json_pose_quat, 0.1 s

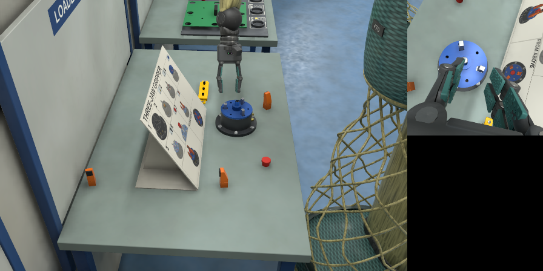R 553 -234 136, 6 46 -89, 99 -11 1, 46. Base. Camera 822 990 944, -11 -77 -63, -99 15 0
{"arm": {"position": [0.553, -0.234, 0.136], "rotation": [0.157, -0.725, -0.647, -0.180], "gripper": 0.046}, "base": [0.000, 0.000, 0.000]}

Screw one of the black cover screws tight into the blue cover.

{"arm": {"position": [0.573, -0.273, 0.136], "rotation": [0.114, -0.709, -0.685, -0.124]}}
